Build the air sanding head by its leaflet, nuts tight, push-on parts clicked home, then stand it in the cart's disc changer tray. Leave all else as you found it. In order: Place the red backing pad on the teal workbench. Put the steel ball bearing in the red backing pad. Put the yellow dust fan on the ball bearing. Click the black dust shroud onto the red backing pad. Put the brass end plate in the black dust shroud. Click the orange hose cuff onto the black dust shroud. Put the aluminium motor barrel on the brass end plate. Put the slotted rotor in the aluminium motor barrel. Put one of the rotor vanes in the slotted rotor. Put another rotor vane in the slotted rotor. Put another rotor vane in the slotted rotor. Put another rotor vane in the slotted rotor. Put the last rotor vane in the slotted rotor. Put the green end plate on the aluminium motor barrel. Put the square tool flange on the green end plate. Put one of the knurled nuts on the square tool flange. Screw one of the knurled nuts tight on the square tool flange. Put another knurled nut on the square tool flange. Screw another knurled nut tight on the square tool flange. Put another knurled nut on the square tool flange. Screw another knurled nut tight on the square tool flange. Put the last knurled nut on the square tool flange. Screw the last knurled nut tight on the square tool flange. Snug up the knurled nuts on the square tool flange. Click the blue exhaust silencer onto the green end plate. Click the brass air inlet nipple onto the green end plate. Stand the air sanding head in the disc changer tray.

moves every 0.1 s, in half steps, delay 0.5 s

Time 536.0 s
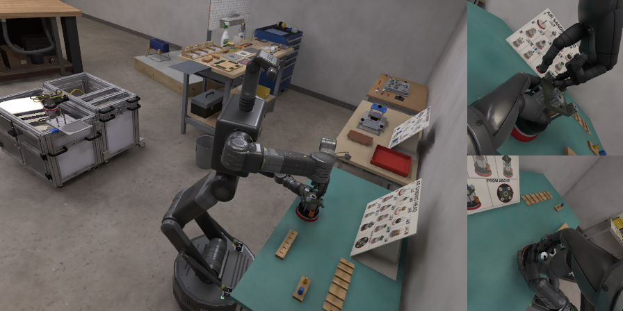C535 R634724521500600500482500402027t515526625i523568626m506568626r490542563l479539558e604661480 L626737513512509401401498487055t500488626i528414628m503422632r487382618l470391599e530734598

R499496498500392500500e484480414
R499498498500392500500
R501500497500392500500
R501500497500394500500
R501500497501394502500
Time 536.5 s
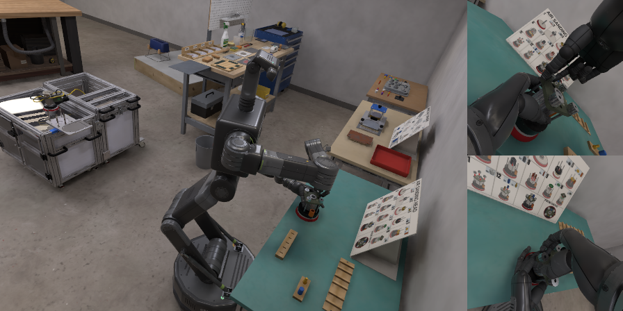C535 R634725521499600500565500424027t515526625i523568626m506568626r490541565l479539559e603659465 L626737513512509401401498487055t500488626i528414628m503422632r487382618l470391599e530734598

R501500497501394502500
R502498496503410501500
R503496498503432501500
R502498499503442501500
R504498499503452501500
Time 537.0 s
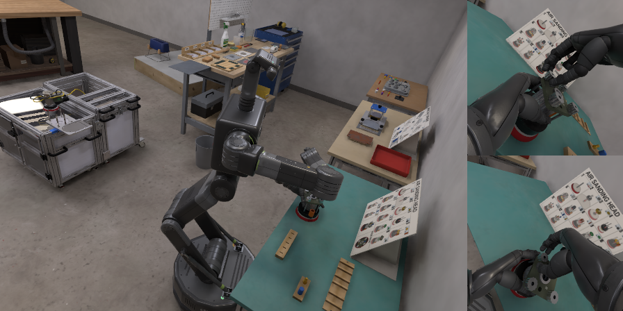C535 R633724521500600499599500513027t515526625i523568626m506568626r490541566l479539559e598652443 L626737513512509401401498487055t500488626i528414628m503422632r487382618l470391599e530733599

R504498499503474501500
R503498501500492500500
hold
hold
Rt500505500i500494500m500495500
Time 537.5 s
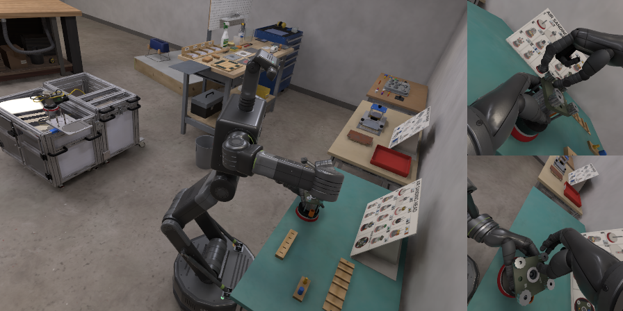C535 R633724521500600499562501578027t515526625i523568626m506568626r490541566l479539559e593644434 L626737513512509401401498487054t500487626i528414628m503423632r487382618l470391599e530733599

Ri500493500
Rt500505500i500493500m500494500
Rt500502499i500497499m500499499
Rt501511497i499494498m500496498r500500499l500500499
Rt502520493i499491496m500493496r500500497l501500497
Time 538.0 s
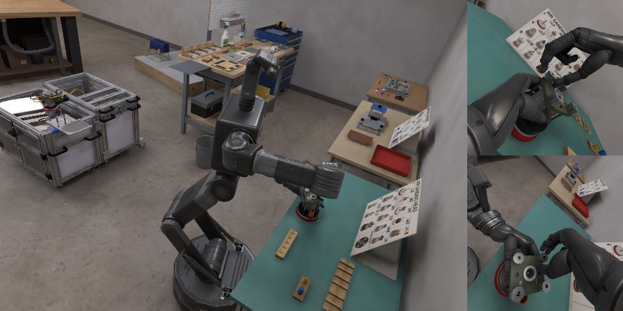C535 R633724521500600500553500585026t515527625i523568626m506568626r490541566l479539559e593643435 L626737513512509401401498487054t500487626i528413628m503422632r487382618l470391599e530733599

R499500498500508500500t502523492i498489496m500491496
R499500498500530500500t502523491i498489496m500491496r500500497l501501497e499526488
R500498500500552500500t502524491i498487495m500490496r500500497l501501497e497550485
R502498499500562500500t503526490i498486495m499489495
R502498499500576500500t504525490r500500497l500500498
R503500501500594500500t504521492i498488496m499490496l500500498
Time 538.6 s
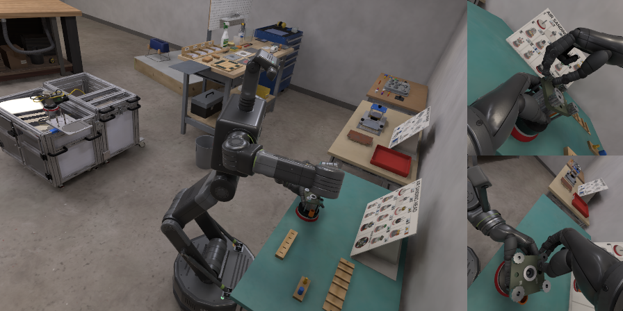C535 R633724521500600500553500585015t516531624i523561625m506561624r490541564l479539558e593643435 L626737513512509401401498487054t500487626i528413628m503422632r487382618l470391599e530733599

R503500501500606500500r500501497l500500498
R502498499500610500500l500501498
R502500499500608500500t503520493i497490496m500492497
R503500501498610501500t503519493m500493497r499501499
R501500502498612501500t503519494i498491497r499501499l500501499
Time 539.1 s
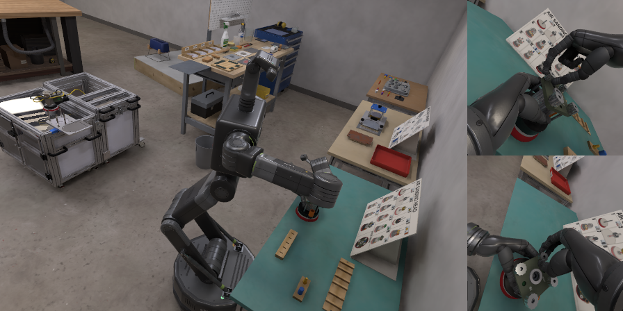C535 R633724520500600499585501552013t514533624i524560625m506561624r490540560l479540554e594652435 L626737513512509401401498487054t500487626i528413628m503422632r487382618l470391599e530734598

R500500500498610501500t503519494m500494497e515524592
R500500500498608501500r500501499
R500500500498610501500e506510579
R500500500498608501500e505484570
R500500500501608502500t504517494e503472561
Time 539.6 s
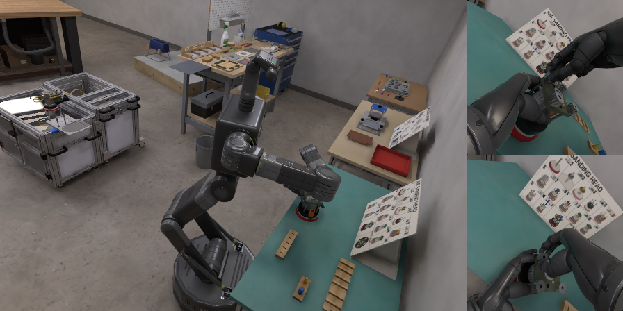C535 R634724521500600501591501458013t515532624i523560625m506560624r490541557l479541551e601660454 L626737513512509401401498488054t500487626i528413628m503422632r487382618l470391599e530734598

R502500499501578502500e500480539
R500500500501534502500
R500500500500508500500t504518494i498490497m500492497
hold
Rt503512496i498493497m500495498
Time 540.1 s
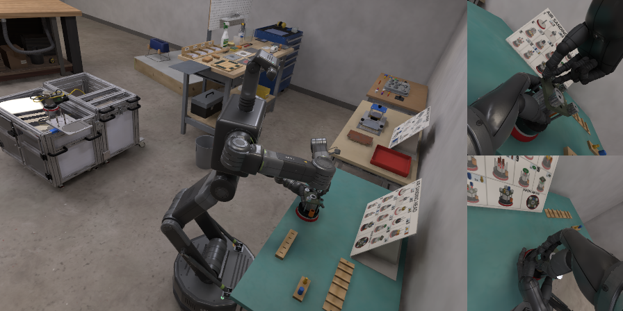C535 R634724521501600500514500401013t514532624i524560625m506561624r490543556l478542551e604664475 L626737513512509401401498488054t500487626i528413628m503422632r487382618l470391599e530734599

Rt501505499i499497499m500497499
Rt500499500i500500499m499500500
Rt500499500i500501500m500501500
Rt500499500i500501500m500502500
Rt500498500i500502500m500502500
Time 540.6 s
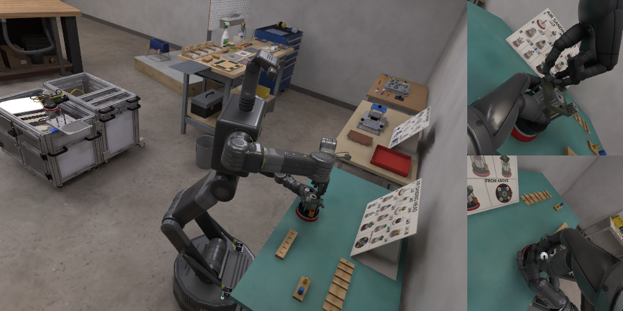C535 R634724521500600500479500402014t515533624i524561625m506561624r490543556l478542551e604661480 L626737513512509401401498488054t500487626i528413628m503422632r487382618l470391599e530733599

Rt500496500i500503500m500503500
Ri500504500m500503500
Rm500502500r500499501l500499501
Rr500497503
R501498497500498500500t501499500r500498506l500499504
R501498497500468500500i499500500
R501498497500426500500r500500503l501499506e502492467
R499498498501400502500r500500502l500500503e501506448
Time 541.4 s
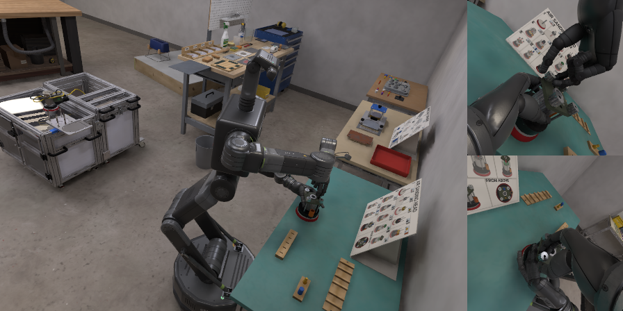C535 R634725521500600500479500402024t514527624i524566625m506566625r490543556l478542551e604661480 L626737513512509401401498488054t500487626i528413628m503422632r487382618l470391599e530733599

R499500498501392502500m501501501r500500502l500500503e498508433
R498500497502392499500r500500502
R498498497502392499500r500500502l501499502e493468422
R499498498500392500500r500500502e487476419
R499500498500392500500
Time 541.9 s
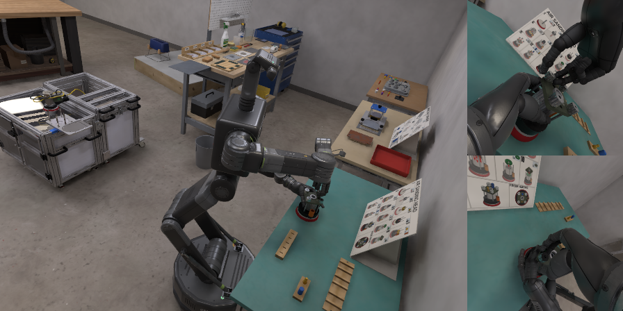C535 R634724521500600500514500401026t515527624i524567625m506567625r490540562l478540557e604660477 L626737513512509401401498488054t500487626i528413628m503422632r487382618l470391599e530733599

R499500498500392500500r500500501
R501498497500390500500
R501498497501394502500
R501498497503394501500
R501498497503408501500
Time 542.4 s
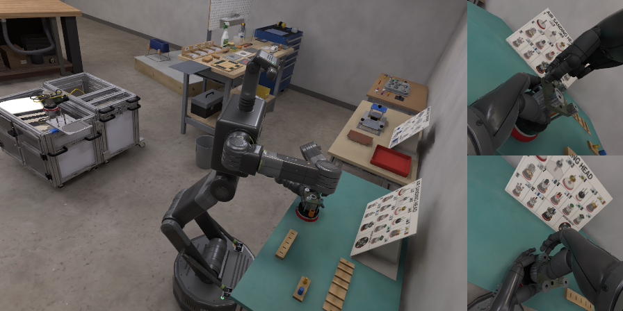C535 R634725521499600500591500458026t515526624i523567625m507568626r490540565l479539559e602657458 L626737513512509401401498488054t500487626i528413628m503422632r487382618l470391599e530734599

R503498498503428501500
R503498498501440502500
R504498499501446502500 Lm500509498
R504498499502466499500 Lm500512497
R503498501502486499500 Lt502467497m500510498
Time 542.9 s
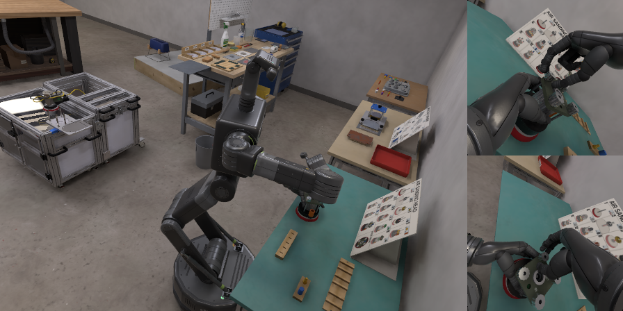C535 R633725521500600499585501553026t515526624i523567625m507568626r490540566l479539559e595650437 L626737513512509401401498488054t500487626i528413628m503422632r487382618l470391599e530734599

Li497520500
hold
Li497521500
hold
Rt500504501i500495500m500494500
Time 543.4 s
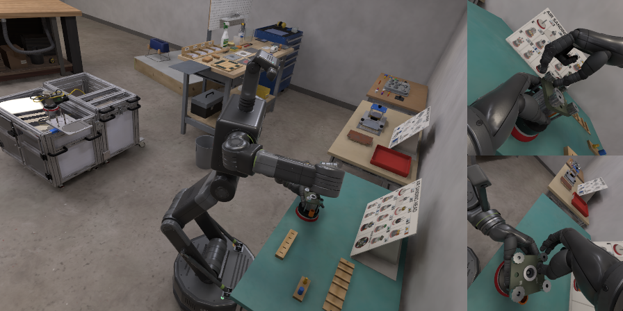C535 R633725520500600499553500585026t515527624i523567625m507568626r490540566l478539560e593642435 L626737513512509401401498488054t499488625i528414628m502424632r487382618l470391599e530734599

hold
Rt500504500i500495500m500494499
Ri500499499m500498499
Rt501513496i499494498m499493497r500501499l501500499
Rt500503500i500497500m500497500r500501500l501500500
R499498498500512500500t500507499i500498500m500496499e499508496
R497498499500534500500t501520494i499492497m500491496r499501498l501500498e495534489
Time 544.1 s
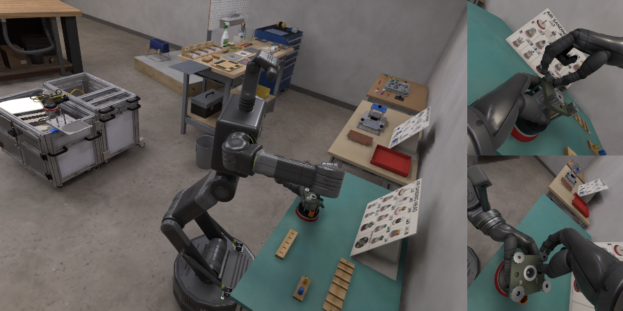C535 R633725520500600500553500585020t515529625i523563626m507563626r490540566l478539560e593643435 L626737513512509401401499488055t499488625i528413628m502423632r487382618l470391599e530734599

R497500499500552500500t500506499i500497500m500497499r499500500l501500500e497548485
R498498501500558500500t502516496i499492498m499491497r500500499l501500499
R500498500500574500500t504524491i498488496m499487494r500500497l501500497 Lt502464497
R501500502500594500500t502505499i499498499m500497499r500500501l501500501 Li497520500
R501498502500604500500t502510497i499495498m500496498r500500501l500500501 Lt502468497i497521500
R499498503499610498500t503516495i498493498m499493497r500501498l500501499
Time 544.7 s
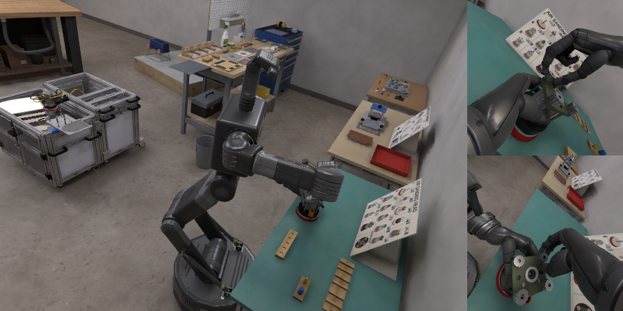C535 R633725521500600500566500575018t513530625i524562625m507563626r490540565l478539559e593645434 L626737513512509401401498488058t499490625i528413628m502421633r487382618l470391599e531733599

R499498503499612498500t503518495i499492498m499492497r500500497l501500497
R501498502500608500500r500500497l501501497
R501498502498608501500t504516495r500500497l501501498
R500498500498608501500t504514496i498494498m500493497l500500498e515522592
R498498501498610501500t504512497i498495499m500494498r500500497l500500498
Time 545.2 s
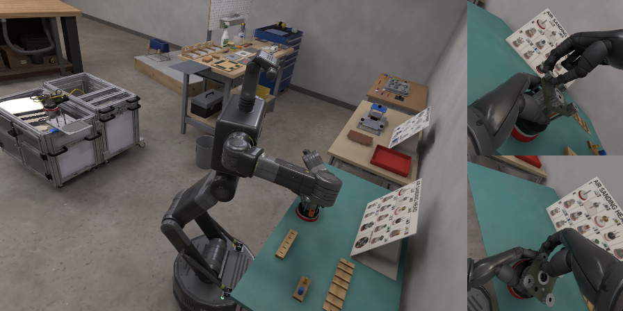C535 R633724521499600501600501506015t513532624i524560625m507562625r490540565l479539559e597655440 L626737513512509401401498488054t499488625i528413628m502423632r487382618l470391599e530734599

R498498501498608501500t504510497i499496499m500495498l500500498e506510579
R498500501498610501500t503509497r500501497l500501498e505486574
R498498501498608501500t502508498i499496498m500496498e502472562
R498498501501576502500i499495498e500480539
R499498503501534502500t502510498i499494498m500495498r499502500
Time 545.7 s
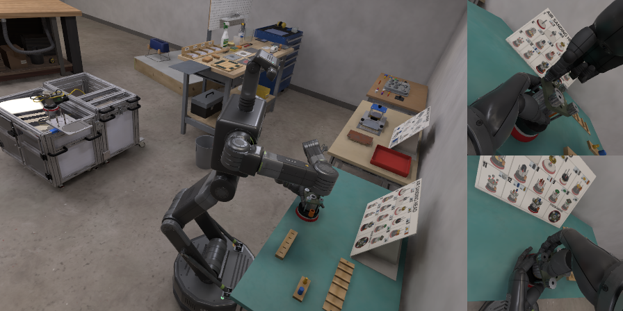C535 R634724521501600501559500420014t512532624i524560625m506562626r490540560l479540554e603663463 L626737513512509401401498488054t499487625i529413628m502423632r487382618l470391599e531733599

Rt502512496i498492497m500492497r499502499l500501499
hold
Rt502510497i498493498m499493497
Rt501505499i500497499m500497499
Rt500500501i501500500m500501500r500500501l500499501
